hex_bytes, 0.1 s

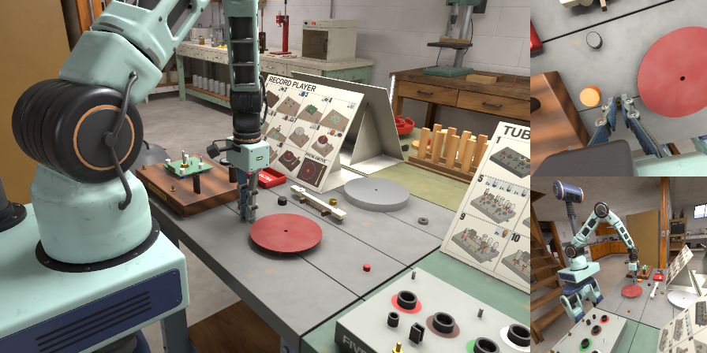R -41 464 848, -1 100 0, 61 0 -79, 12. Base. Camera 487, 0 40 92, 100 0 0

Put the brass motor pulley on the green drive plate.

8007FF7A7800800800FFF800800800
